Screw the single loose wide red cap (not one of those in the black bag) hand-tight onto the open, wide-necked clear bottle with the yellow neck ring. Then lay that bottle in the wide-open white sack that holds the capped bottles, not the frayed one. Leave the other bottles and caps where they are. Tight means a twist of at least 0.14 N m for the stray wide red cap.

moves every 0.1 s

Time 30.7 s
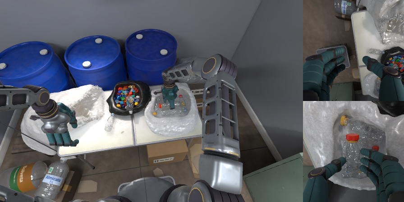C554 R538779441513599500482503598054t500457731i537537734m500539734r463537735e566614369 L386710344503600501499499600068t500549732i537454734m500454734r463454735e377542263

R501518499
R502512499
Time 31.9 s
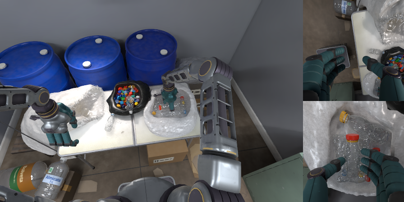C554 R538784442513599501482501598060t500453732i537539734m500542734r463539734e564618370 L386710344503600501499499600068t500549732i537454734m500454734r463454735e377543264

Rt500494500i500509500m500507500r500510500
Rt500487500i500515500m500514500r500517500
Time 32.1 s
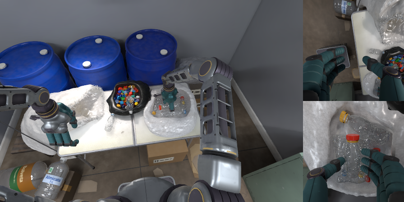C554 R538785442513599501482501598063t500452732i537541734m500544735r463542734e564618370 L386710344503600501499499600068t500549732i537454734m500454734r463454735e377543264

Rt500486500i500517500m500512500r500517500
Rt500493500i500515500m500507500r500508500
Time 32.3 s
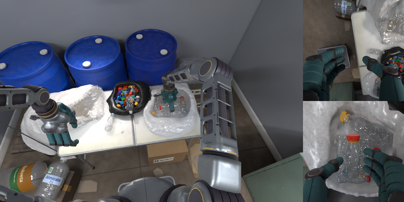C554 R538785441513599501482501598081t500444732i537551734m500553735r463554735e565618370 L386710344503600501499499600068t500549732i537454734m500454734r463454735e377543264

Rt500499500i500510500r500501500
Ri500506500r500498500
